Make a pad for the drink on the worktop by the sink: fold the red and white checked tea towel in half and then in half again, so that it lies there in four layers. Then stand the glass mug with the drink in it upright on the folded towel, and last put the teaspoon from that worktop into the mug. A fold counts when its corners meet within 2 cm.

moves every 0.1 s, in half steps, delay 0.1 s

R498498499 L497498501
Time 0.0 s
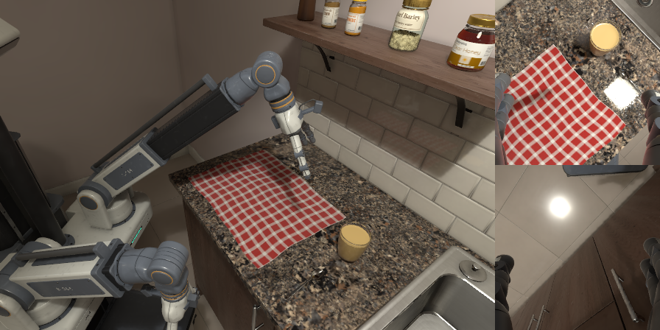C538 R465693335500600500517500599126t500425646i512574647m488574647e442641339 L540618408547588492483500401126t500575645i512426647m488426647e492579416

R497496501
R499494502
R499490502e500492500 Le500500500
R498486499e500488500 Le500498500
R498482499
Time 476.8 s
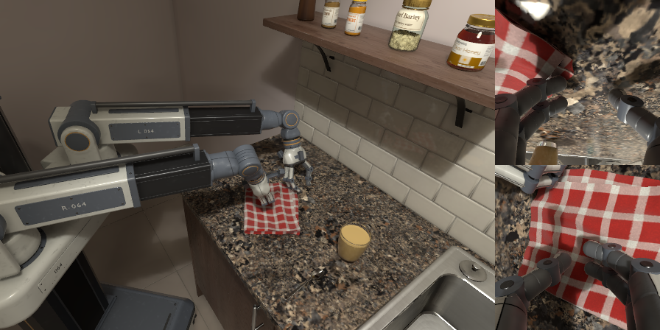C538 R520675429528587542527534410011t500485645i512514647m488514647e480620394 L549685453523589461581505558041t500540645i512481646m488483646e511627470

R542500448
R543502451
R543502451
R542502452
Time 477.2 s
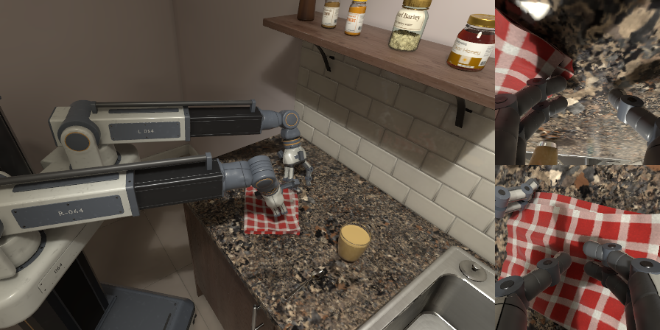C538 R529675418528587542527534410011t500485645i512514647m488514647e489621385 L549685453523589461581505558041t500540645i512481646m488483646e511627470

R537502457
R528500465
R516498479
hold
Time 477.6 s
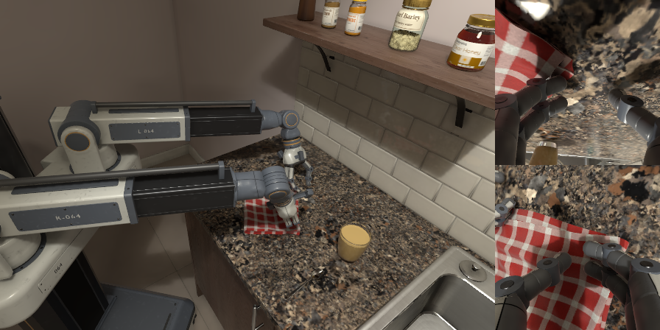C538 R536676411527587542527534410011t500485645i512514647m488514647e495621379 L549685453523589461581505558041t500540645i512481646m488483646e511627470

hold
hold
R508510498
R518520496
R518524496
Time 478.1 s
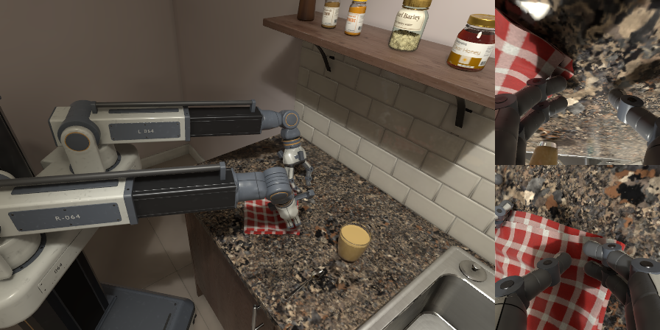C538 R537678410528587541527534410011t500485645i512514647m488514647e497623379 L549685453523589461581505558041t500540645i512481646m488483646e511627470

R511522497
R505518496 Li500501500
R502512496
R499504493
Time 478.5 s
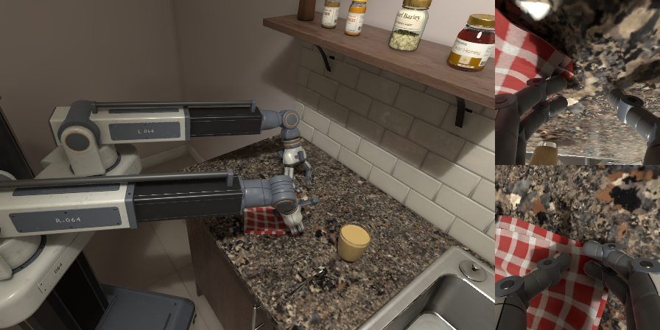C538 R540682409528587541527534410011t500485645i512514647m488514647e498627379 L549685453523589461581505558041t500540645i512481646m488483646e511627470

R500500488
R500498487m500501500
R500498487
R500498487
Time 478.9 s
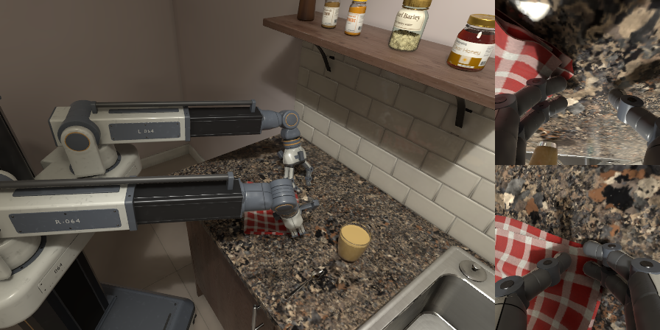C538 R540683407528587541527534410011t500485645i512514647m488513646e499627377 L549685453523589461581505558041t500540645i512481645m488483646e511627470

R500498487
R500498491m500502501
hold
hold
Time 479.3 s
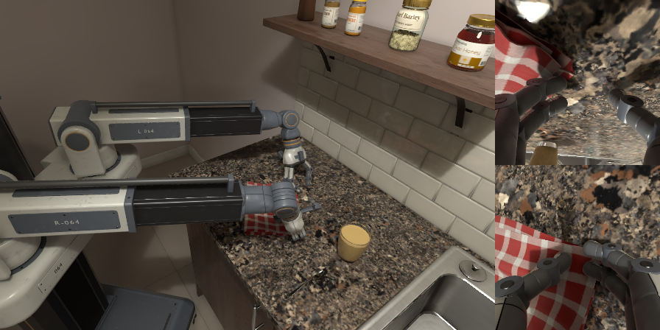C538 R540683405528587541527534410011t500485645i512514647m488513646e499627375 L549685452523589461581505558041t500540645i512481645m488483646e511627470

R498486499m500503501 L498492499
R497474501 L497482501
R487474511m500501500 L494478503
R475478525 L491480509
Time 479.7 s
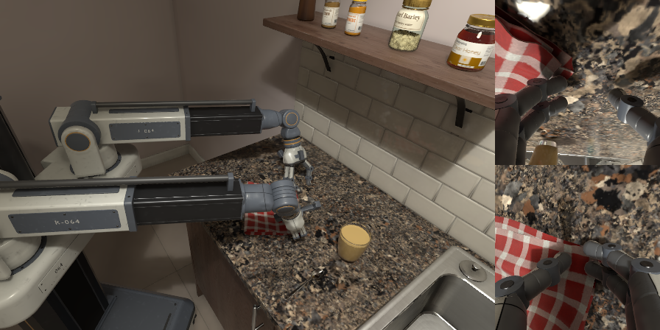C538 R540680405528587541527534410012t500485645i512514647m488515647e498624376 L549683453523589461581504558041t500540645i512482646m488483646e510625470

R462482541m500499499 L485488515
R451486553 L482494520
R445488559 L481496522
R446486562 L481496522
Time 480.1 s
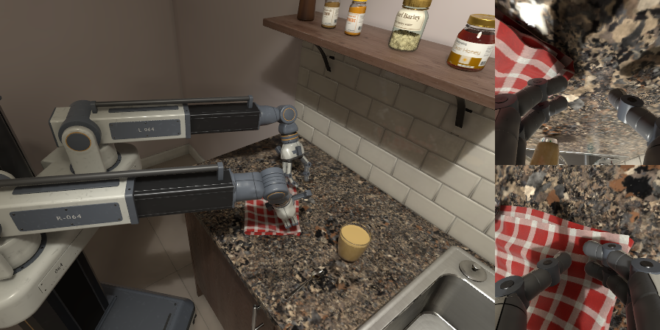C538 R531677415528587541527534410012t500485645i512514647m488514646e489622384 L546681456523589461581504558041t500540645i512482646m488483646e508624473

R446486562 L480496523
R446490562 L480496521
R449494561 L482498515
R454498559 L485500510
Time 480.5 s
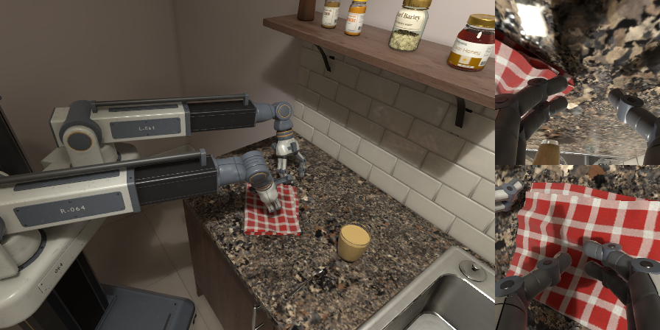C538 R520675428528587541527534410012t500485645i512514647m488514646e479620395 L543681461523589461581504558041t500540645i512482646m488483646e504624477

R457502558 L485500506
R459506559 L485500503
R459506559 L485500503
R459504559 L486500504
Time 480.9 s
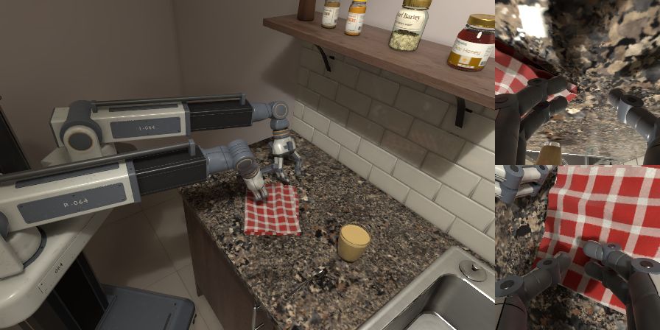C538 R511676441528587541527534410012t500485645i512514647m488514646e471621406 L540682462523589461581504558041t500540645i512482646m488483646e501624478

R462504552 L487500502
R468504542 L490500501
R480500523 L493500501
L496498500
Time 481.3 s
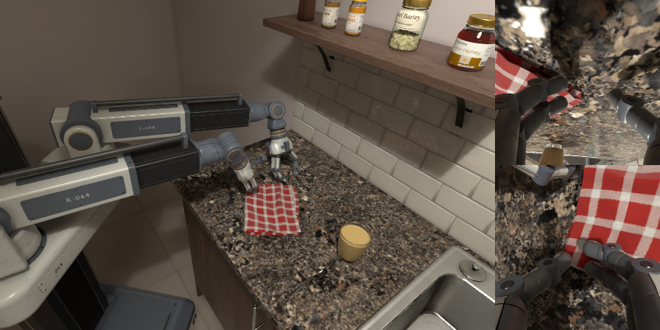C538 R504678452528587541527534410012t500485645i512514647m488514646e466622413 L538682463523589461581504558041t500540645i512482646m488483646e500625478

hold
hold
R502494483 L487492502
R507492467 L474488506
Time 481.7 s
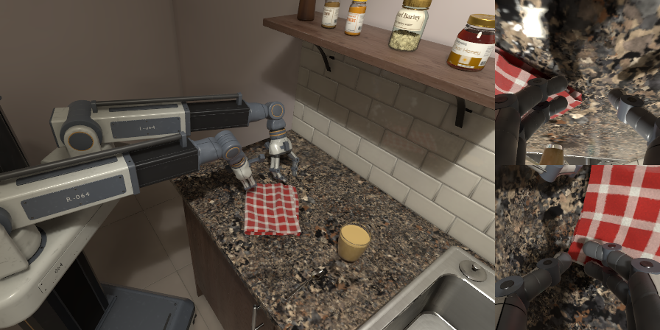C538 R504677451528587541527534410012t500485645i512514647m488514646e466622412 L537682464523589461581504558041t500540645i512482646m488483646e499625479

R510488457 L464486508
R509488455 L462488507
R510490453 L461490508498498499500
R509490455 L459490509495494497500
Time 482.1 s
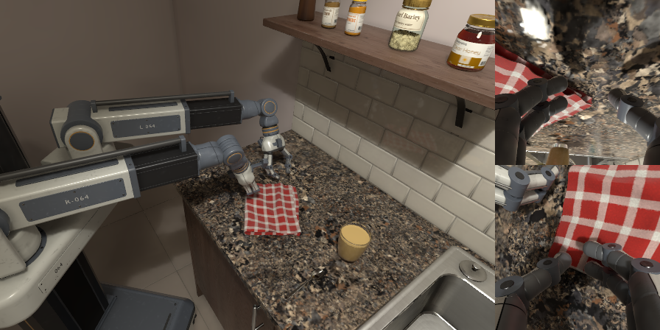C538 R507676442528587541527534410012t500485645i512514647m488514646e468621404 L529680466524589461581504559041t500540645i512482646m488483646e491623480

R508492456 L456494510487486495500
R504494459 L451498510481480492500
R503496461 L449500511478478490500
R502496462 L449500511478478490500
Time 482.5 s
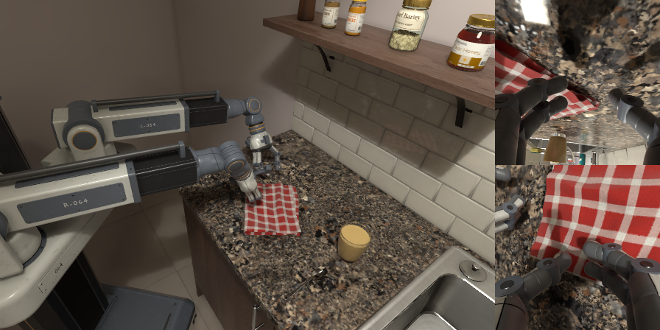C538 R508675433528587541527534410012t500485645i512514647m488514646e469620397 L519679468534582454573508568041t500540645i512482646m488483646e476626484

R504498463 L453500511479478493500
R503498470 L461500508482482495500
R502498480 L476500503489490496500
L491498500496496498500
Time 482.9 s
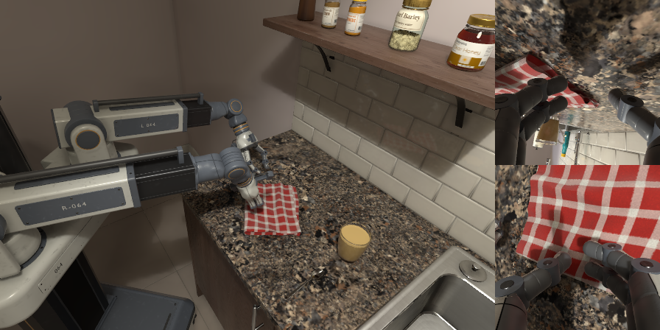C538 R509675427528587541527534410012t500485645i512514647m488514646e469620392 L512680469544574449564514576041t500540645i512482646m488483646e464630487

hold
hold
L517494493508510502500
R498496499 L535492490517518507500
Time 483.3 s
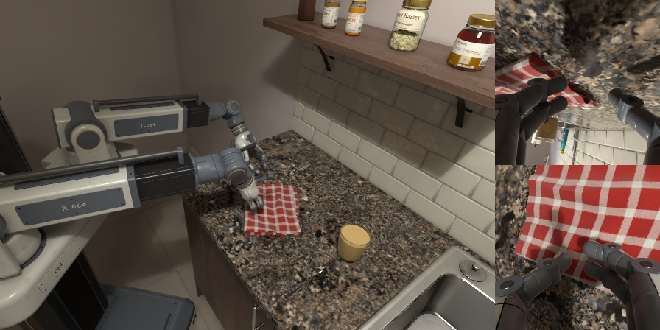C538 R509675427528587541527534410012t500485645i512514647m488514646e469620392 L513680469543575450565513575041t500540645i512482646m488483646e466629487

L547492485522522510500
L550494484525524509500
L550492484525526509500
L550494484522524510500
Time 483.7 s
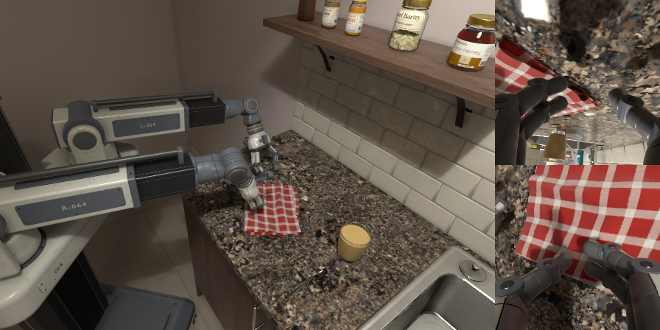C538 R509674427528587541527534410012t500485645i512514647m488514646e469620392 L524679466528586457577506563041t500540645i512482646m488483646e483624482

L551496482515514506500
L549500481506506501500
L546502482
L545504481
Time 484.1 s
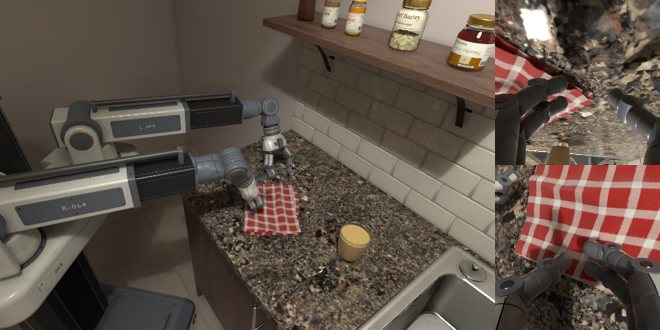C538 R509674427528587541527534410012t500485645i512514647m488514646e469620392 L534680463523589461582504558041t500540645i512482646m488483646e497623478

L542504482
L536502483
L522500489
hold
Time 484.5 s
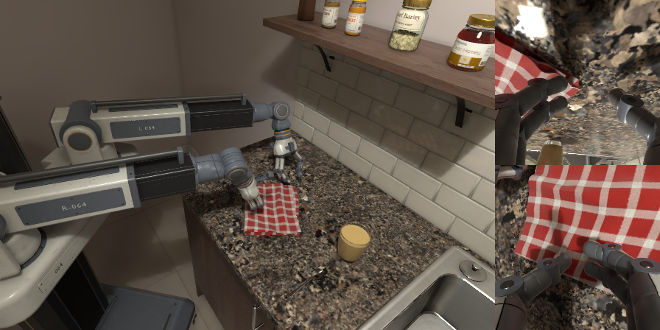C538 R509674427528587541527534410012t500485645i512514647m488514646e469620392 L542681460523589461581504558041t500540645i512482646m488483646e504624476

hold
hold
hold
R495498518
R493500537
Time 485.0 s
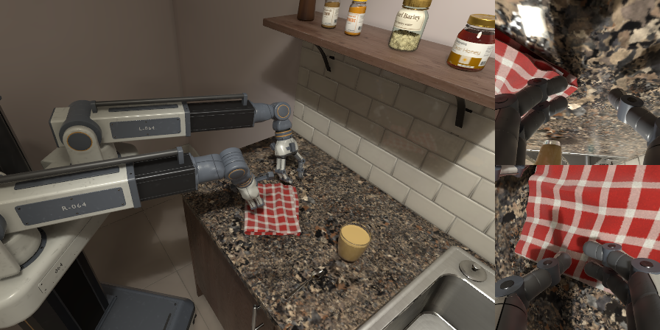C538 R509674427528587541527534410012t500485645i512514647m488514646e469620393 L542681460523589461581504558041t500540645i512482646m488483646e504624476

R491500550
R492500553
R490500556
R490500556
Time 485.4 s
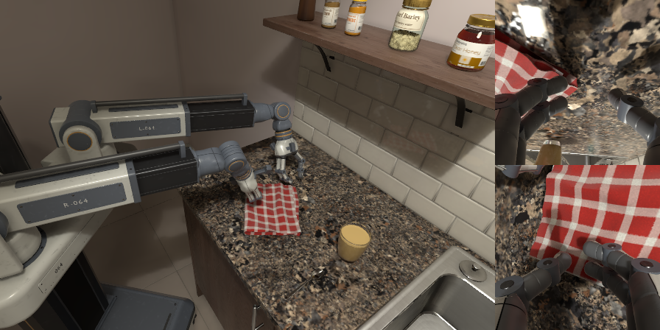C538 R508675438528587541527534410012t500485645i512514647m488514646e468620403 L542681460523589461581504558041t500540645i512482646m488483646e504624476

R490500552
R493502546
R493504542
R494506540
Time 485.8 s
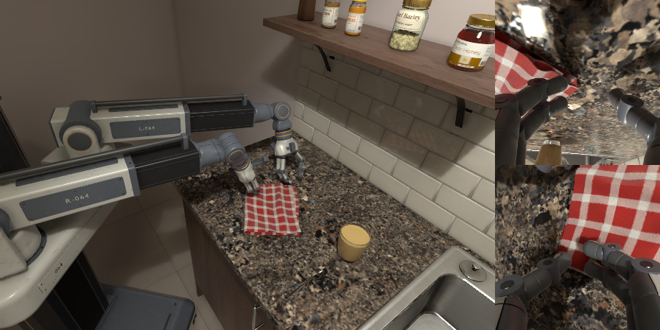C538 R506676449528587541527534410012t500485645i512514647m488514646e468621412 L542681460523589461581504558041t500540645i512482646m488483646e504624476

R494506540
R494508536
R495510527
R496512516
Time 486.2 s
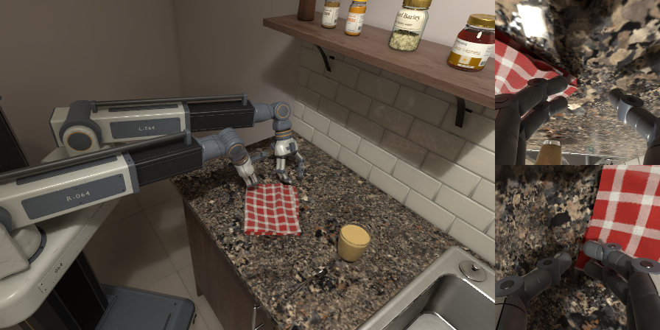C538 R505678458528587541527534410012t500485645i512514647m488514646e468623419 L542681460523589461581504558041t500540645i512482646m488483646e504624476

R497514505
R497516501
R498516499
R498512499
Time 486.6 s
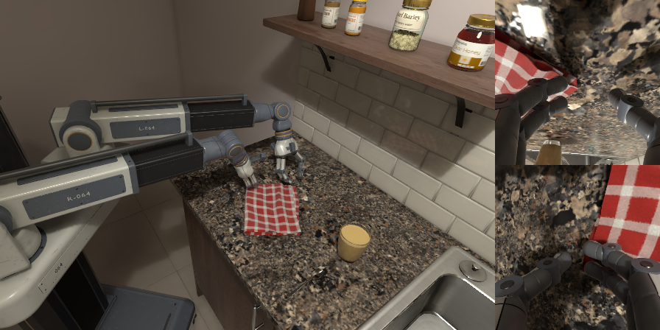C538 R505682459528587541527534410012t500485645i512514647m488514646e468627420 L542681460523589461581504558041t500540645i512482646m488483646e504624476

R498506499
hold
Rm500501502
Rm500502502
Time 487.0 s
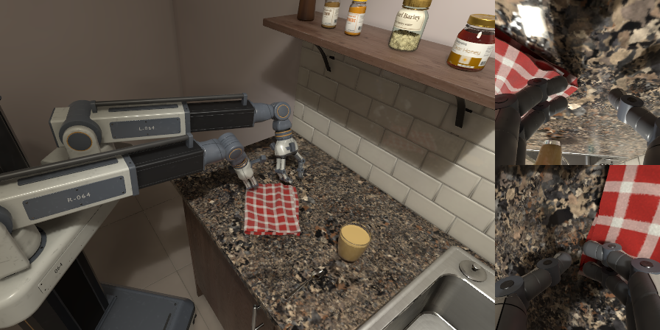C538 R505683459528587541527534410010t500485645i512514647m488512646e468627420 L542681460523589461581504558041t500540645i512482646m488483646e504624476

L498498499
Rm500503502 L498506499
Rm500504502 L499514497
L499516497
Rm500505502 L499512497
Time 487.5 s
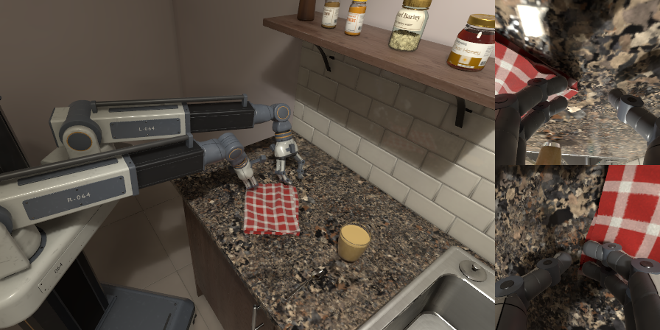C538 R505683459528587541527534410010t500485645i512514647m488512646e468627420 L542683460523589461581504558041t500540645i512482646m488483646e504626475

L501506498
L503502499
Rm500506502 L505502498
L507502499i500501500
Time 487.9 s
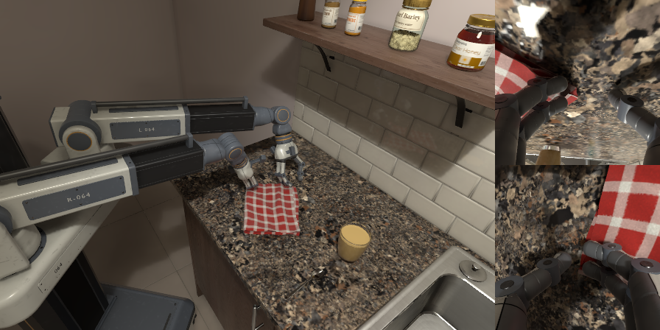C538 R505683459528587541527534410011t500485645i512514647m488512646e468627420 L543685460523589461581504558041t500540645i512482645m488483646e505627476

L509502500
Rm500506502 L510502499
L510502499
Rm500507502 L510502499
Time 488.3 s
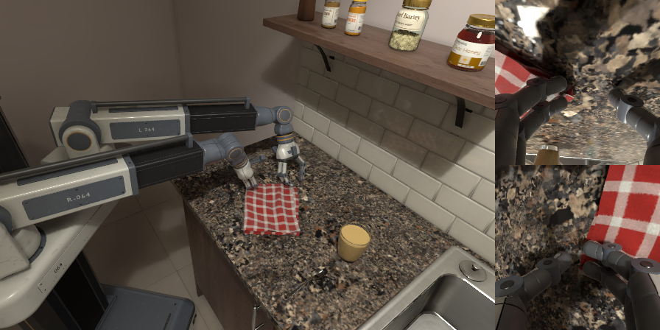C538 R505683459528587541527534410011t500485645i512514647m488513646e468627420 L544685460523589461581504558041t500540645i512482645m488483646e507627476

L510502499
L508502498
L505502498
Rm500507502
